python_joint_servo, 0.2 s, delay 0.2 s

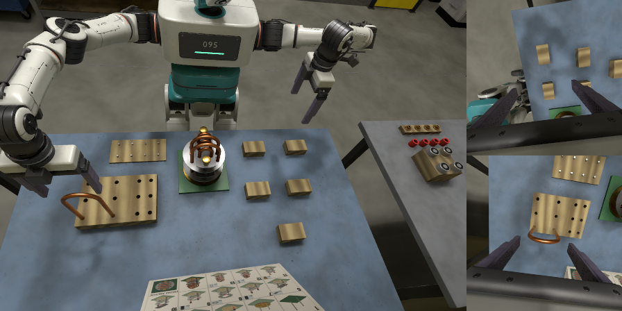R joints 114 27 -120 34 117 -98 2, 609 -365 251, 0 0 -100, -3 100 0, 112. L joints 129 69 -96 119 118 -109 -34, 330 309 281, 0 0 -100, 100 4 0, 128. Torso joints 327. Base. Camera 898 -77 872, -52 18 -84, 11 98 15
right.servo_j([1.995, 0.470, -2.091, 0.598, 2.042, -1.714, 0.028])
right.gripper.move(0.112)
left.servo_j([2.260, 1.208, -1.683, 2.078, 2.059, -1.910, -0.595])
left.gripper.move(0.128)
torso.move(0.327)
base.move(0.000, 0.000, 0.000)

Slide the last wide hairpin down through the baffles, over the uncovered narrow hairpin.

right.servo_j([1.969, 0.506, -2.083, 0.672, 2.024, -1.658, 0.063])
left.servo_j([2.260, 1.207, -1.683, 2.077, 2.059, -1.909, -0.595])
